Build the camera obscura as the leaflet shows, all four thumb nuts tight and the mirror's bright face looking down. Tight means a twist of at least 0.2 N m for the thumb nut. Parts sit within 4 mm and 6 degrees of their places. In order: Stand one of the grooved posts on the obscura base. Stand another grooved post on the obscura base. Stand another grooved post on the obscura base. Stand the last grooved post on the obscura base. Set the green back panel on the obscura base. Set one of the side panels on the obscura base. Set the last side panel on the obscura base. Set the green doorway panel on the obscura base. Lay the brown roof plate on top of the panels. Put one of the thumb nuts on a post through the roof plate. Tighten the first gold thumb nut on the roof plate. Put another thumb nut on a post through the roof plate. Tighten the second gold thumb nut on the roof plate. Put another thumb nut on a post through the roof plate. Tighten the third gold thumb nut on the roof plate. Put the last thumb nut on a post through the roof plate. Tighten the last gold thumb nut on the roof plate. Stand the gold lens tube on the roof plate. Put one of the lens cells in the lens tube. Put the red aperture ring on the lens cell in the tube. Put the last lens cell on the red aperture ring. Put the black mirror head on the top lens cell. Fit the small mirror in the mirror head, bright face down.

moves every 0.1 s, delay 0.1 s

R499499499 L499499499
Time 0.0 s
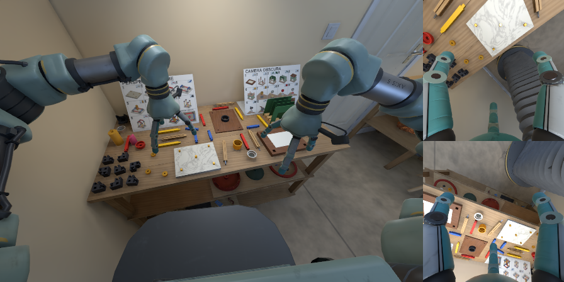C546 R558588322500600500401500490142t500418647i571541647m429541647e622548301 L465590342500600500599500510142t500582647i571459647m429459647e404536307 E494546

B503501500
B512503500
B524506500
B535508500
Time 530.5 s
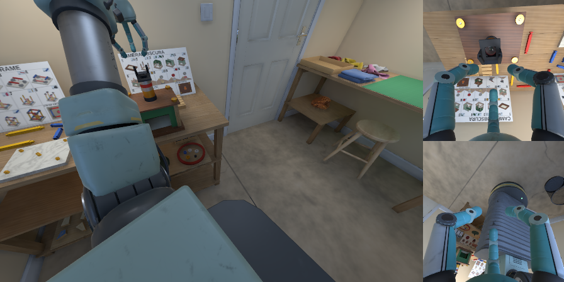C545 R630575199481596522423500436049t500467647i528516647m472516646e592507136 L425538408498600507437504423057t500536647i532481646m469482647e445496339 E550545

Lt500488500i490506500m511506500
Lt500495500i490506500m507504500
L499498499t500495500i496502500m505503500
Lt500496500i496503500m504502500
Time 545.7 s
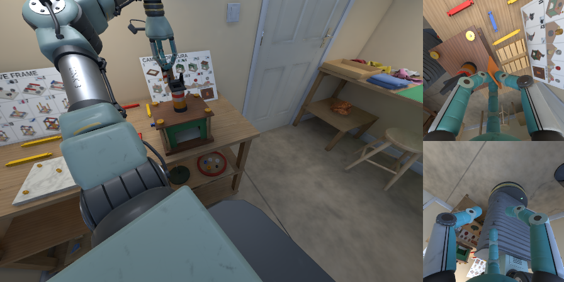C545 R630575199481596522423500436049t500467647i528516647m472516646e592507136 L457548402498600506452494587001t500511646i505496646m493496645e426515343 E550545

L529453453529504514500
L528460449529504515500
L526472446527504515500
L524483445525504514500
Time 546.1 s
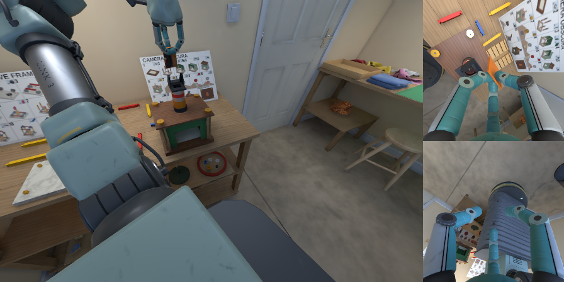C545 R630575199481596522423500436049t500467647i528516647m472516646e592507136 L466533389483591538459458581001t500511646i505496646m493496645e421507334 E550545

L521496445522505512500
L519506446519504510500
L514515453514503508500
L509520463509502505500
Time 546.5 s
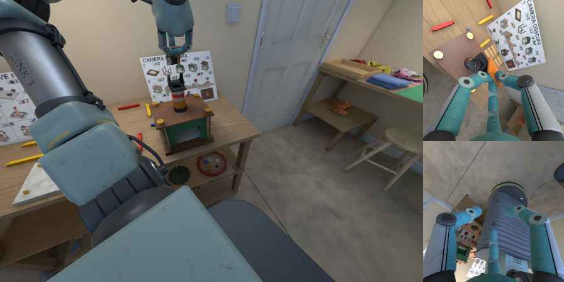C545 R630575200481596522423500436049t500467647i528516647m472516646e592507137 L473530374475577559469436571001t500511646i505496646m494496645e420500327 E550545

L503519480
L499514494
L497509502
L497505503
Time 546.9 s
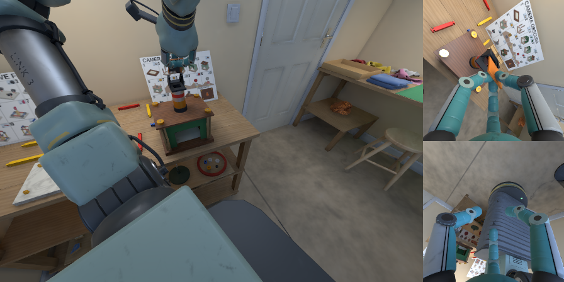C545 R630575200481596522423500436049t500467647i528516647m472516646e592507137 L475536366472570565474429565001t500511646i505496646m494496645e421499327 E550545

L498503502
hold
hold
hold
hold
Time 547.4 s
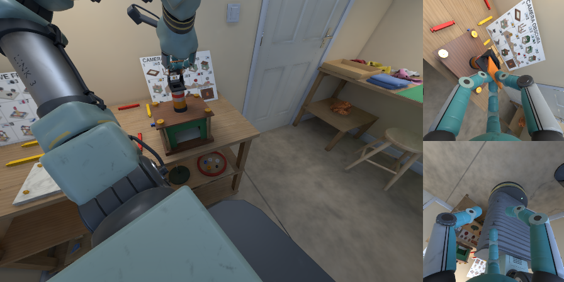C545 R630575200481596522423500436049t500467647i528516647m472516646e592507137 L475538367473571565474429566001t500511646i505496646m494496645e421501328 E550545

hold
hold
L498499500
Li489507493
L498499500501500500500
hold
L499499499i489508492
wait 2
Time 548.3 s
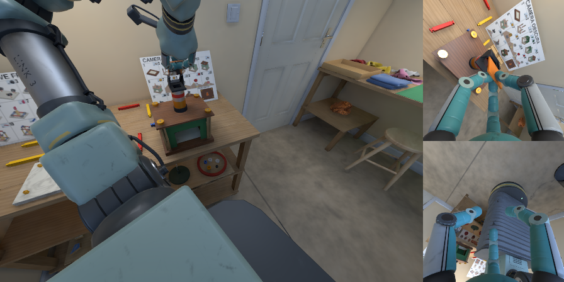C545 R630575200481596522423500436049t500467647i528516647m472516646e592507137 L474538367472570565474429565001t500511646i505496646m493496645e420501328 E550545

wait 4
L500500500502499501500
L501501501503498501500
hold
L500500501502499501500
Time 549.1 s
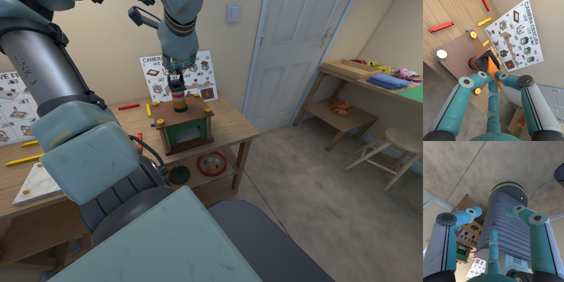C545 R630575200481596522423500436049t500467647i528516647m472516646e592507137 L475538367471569566474428564001t500511646i505496645m493496645e421500328 E550545

L499500500
hold
hold
hold
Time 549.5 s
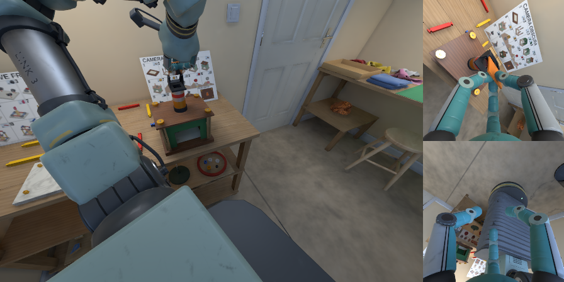C545 R630575200481596522423500436049t500467647i528516647m472516646e592507137 L475538367470568567474427563001t500511646i505496645m493496645e422500328 E550545

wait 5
L498499500
Le499498496
L497500501
L498501502e499496495
L497502502
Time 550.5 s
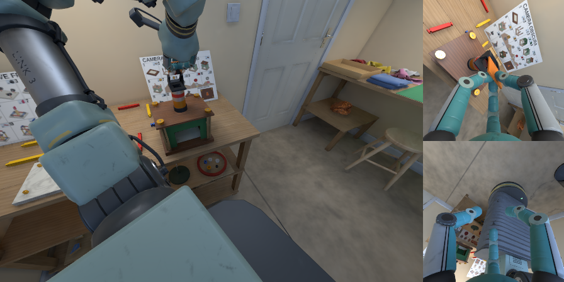C545 R630575200481596522423500436049t500467647i528516647m472516646e592507137 L475538367470568567474426563001t500511646i505496645m493496645e422499327 E550545

L498502502
L498501501
hold
hold
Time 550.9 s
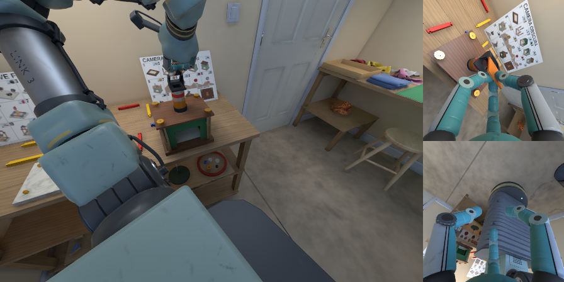C545 R630575200481596522423500436049t500467647i528516647m472516646e592507137 L474539368470568567474426562001t500511646i505496645m493496645e421499326 E550545

hold
L498500501
L498501502
L498502502
hold
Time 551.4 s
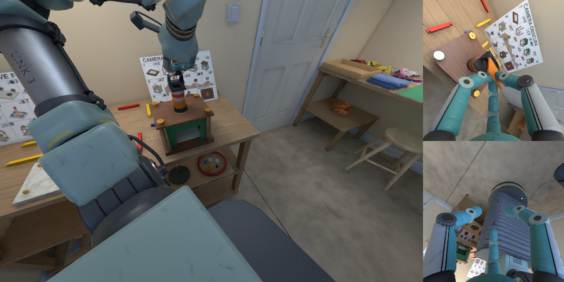C545 R630575200481596522423500436049t500467647i528516647m472516646e592507137 L474540369470568567474427563001t500511646i505496645m493496645e421499327 E550545

hold
hold
L499499500
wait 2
L498501501
L498503502
L497505505
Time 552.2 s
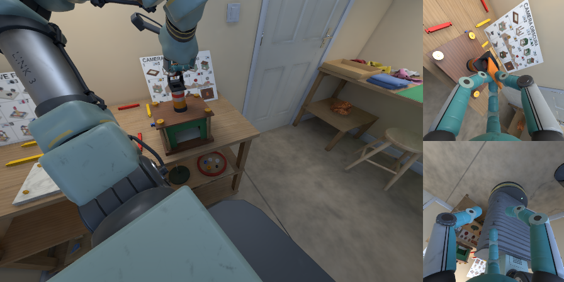C545 R630575200481596522423500436049t500467647i528516647m472516646e592507137 L474540369470568567474427563001t500511646i505496645m493496645e421500327 E550545

L496507507
L495509508
L494509508
L494509508
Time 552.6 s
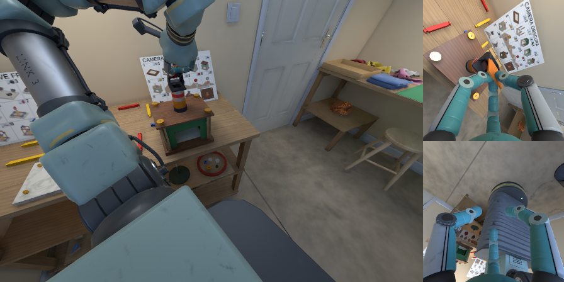C545 R630575200481596522423500436049t500467647i528516647m472516646e592507137 L473543371470568567474427563001t500511646i505496645m493496645e420501328 E550545

L494508508
L496507507
L497505505t500491496i492506495m508505496
L498503503t500497499i497502499m503502499
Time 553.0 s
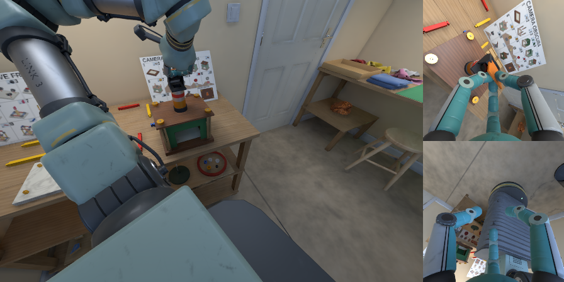C545 R630575200481596522423500436049t500467647i528516647m472516646e592507137 L472546374470568567474427563001t500511646i505496645m493496645e419504330 E550545

L498501501t500501500i501500500m499500500
Lt500502500i502499500m498499500
Lt500503499i503499499m497498499
Lt500504499i504498499m496498499
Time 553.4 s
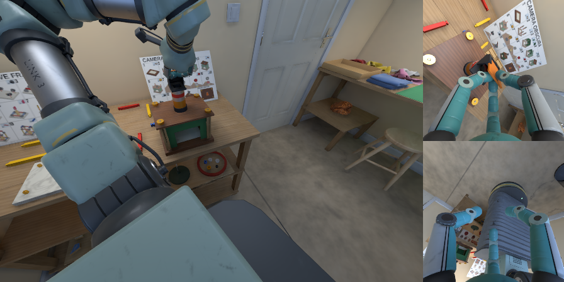C545 R630575200481596522423500436049t500467647i528516647m472516646e592507137 L471547375470568567474427563005t500513647i506495646m492495645e419505330 E550545

Lt500506500i509495500m494497501
Lt500504500i508496501m494497502
hold
Lm497499501
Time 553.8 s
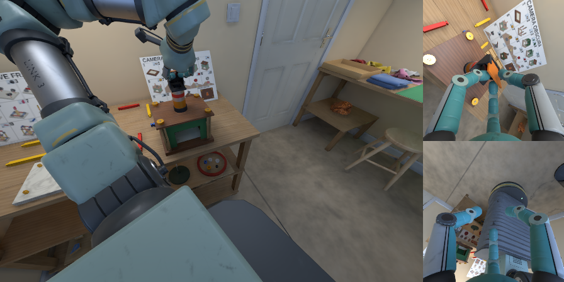C545 R630575200481596522423500436049t500467647i528516647m472516646e592507137 L471547375470568567474427563018t500519646i513491646m487492645e419505330 E550545

L499498499
L501494495
L503489491
L506482484
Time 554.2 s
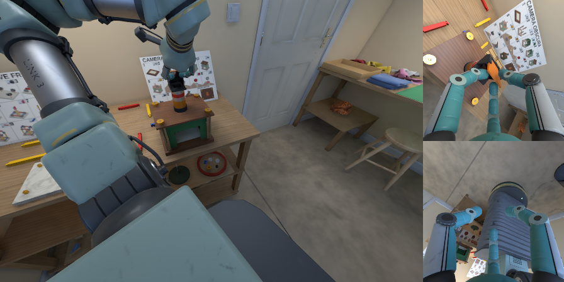C545 R630575200481596522423500436049t500467647i528516647m472516646e592507137 L472546374470568567474427563021t500519646i516490646m484491646e419505330 E550545

L509476478t500505500i505498500m495497500
L511469474t500513500i512494500m488493500
L512464473t500518500i516491500m484490500
L511458472
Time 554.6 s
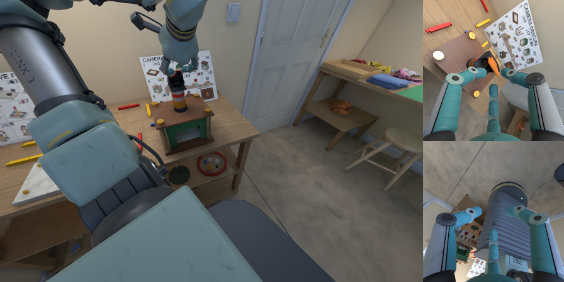C545 R630575200481596522423500436049t500467647i528516647m472516646e592507137 L475538368470568567474426562037t500527646i522487646m477487646e421499326 E550545

L511456472
L509460475
L507468480m499500500
L503480488e506490490
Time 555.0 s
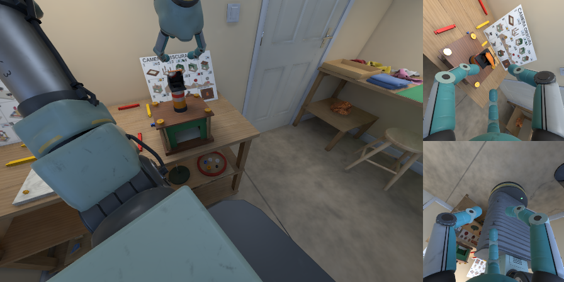C545 R630575200481596522423500436049t500467647i528516647m472516646e592507137 L478525359470568567474426562059t500538646i532481646m468481646e425489318 E550545

L501490494
hold
hold
hold
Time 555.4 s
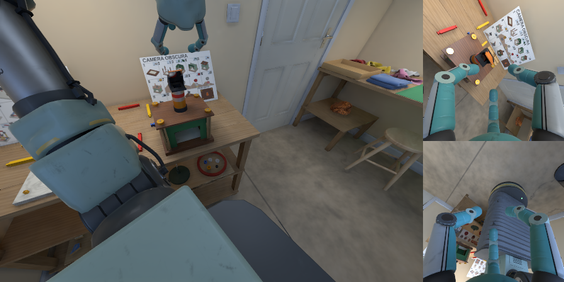C545 R630575200481596522423500436049t500467647i528516647m472516646e592507137 L479522357470568567474426563059t500538646i532481646m467481646e427487315 E550545

hold
hold
hold
hold
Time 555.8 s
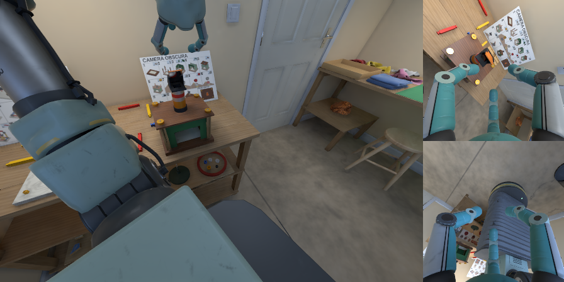C545 R630575200481596522423500436049t500467647i528516647m472516646e592507137 L479522357470568567474426563059t500538646i532481646m467481646e427487315 E550545

hold
hold
hold
hold
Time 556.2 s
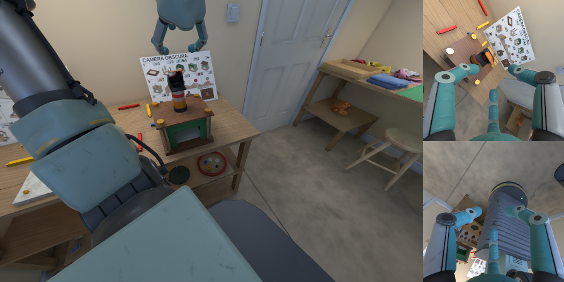C545 R630575200481596522423500436049t500467647i528516647m472516646e592507137 L479522357470568567474426563059t500538646i532481646m467481646e427487315 E550545

done
